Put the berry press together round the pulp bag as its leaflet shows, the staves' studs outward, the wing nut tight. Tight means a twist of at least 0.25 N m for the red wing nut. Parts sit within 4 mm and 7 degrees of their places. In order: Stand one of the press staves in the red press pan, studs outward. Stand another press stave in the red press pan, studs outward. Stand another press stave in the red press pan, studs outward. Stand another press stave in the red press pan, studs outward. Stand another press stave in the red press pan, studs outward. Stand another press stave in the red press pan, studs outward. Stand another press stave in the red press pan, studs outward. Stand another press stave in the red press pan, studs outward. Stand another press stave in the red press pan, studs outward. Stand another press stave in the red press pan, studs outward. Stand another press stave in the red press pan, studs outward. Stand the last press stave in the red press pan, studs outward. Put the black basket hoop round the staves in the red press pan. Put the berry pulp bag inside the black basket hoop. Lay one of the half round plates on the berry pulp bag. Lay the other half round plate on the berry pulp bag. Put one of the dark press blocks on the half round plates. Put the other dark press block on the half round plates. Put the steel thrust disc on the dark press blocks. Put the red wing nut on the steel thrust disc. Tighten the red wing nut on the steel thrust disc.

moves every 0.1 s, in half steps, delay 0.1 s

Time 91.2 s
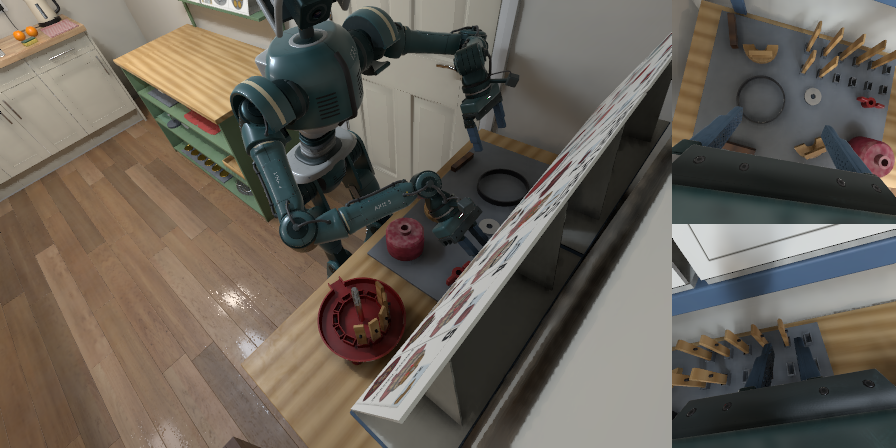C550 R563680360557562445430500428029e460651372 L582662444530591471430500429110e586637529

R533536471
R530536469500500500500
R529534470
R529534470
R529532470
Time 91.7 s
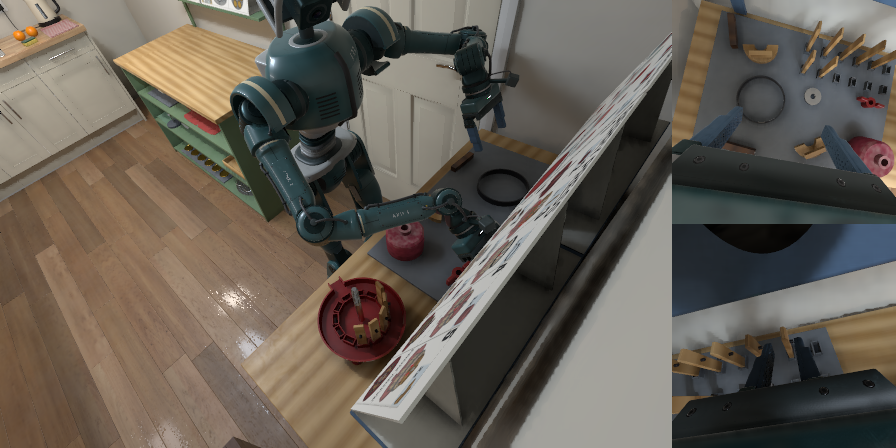C550 R572690353556562445430500429029e467653377 L582662444530591470430500429110e586636529

R525530473
R519522479
R513516485
R509508492
hold
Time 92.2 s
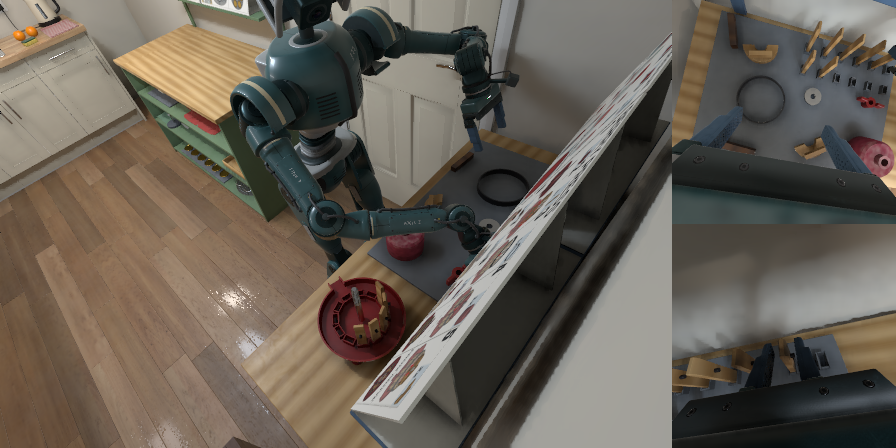C550 R577696347556562445430500429029e472653380 L582662444530591470430500429110e586636529

hold
R499500502500500500471
hold
R500500500
hold
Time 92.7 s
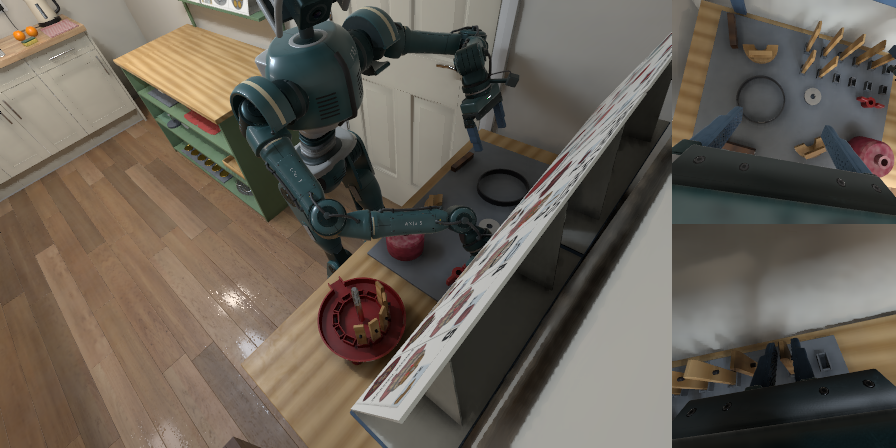C550 R577696347556562445430500429012e472653380 L582662444530591470430500429110e586636529

hold
hold
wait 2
R500494500
R500488500e500488493
R499482502
